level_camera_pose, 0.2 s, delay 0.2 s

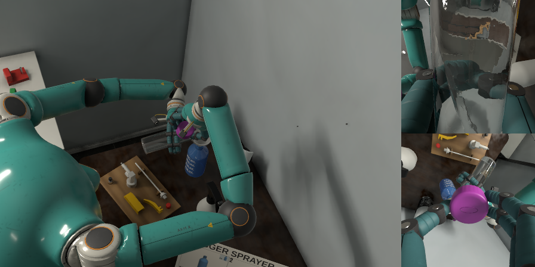R 96 1223 857, -21 95 25, -82 -31 48, 41, tips 0 -29 145, 12 29 146, -12 28 146. L 75 1383 888, 1 8 -100, 28 96 8, 0, tips 0 4 141, 12 0 143, -12 1 143. Base. Camera 2300, 9 82 57, 99 -11 0
R524806464479595525418469548041t500500500i500500500m500500500 L519846472501508400528596508000t500500500i500500500m500500500 B500500500

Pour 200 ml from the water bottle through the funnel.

R524806464479595525418470548026t500531487i500475492m500476492 L519846472501508400526596508000t500480487i500514493m500514492
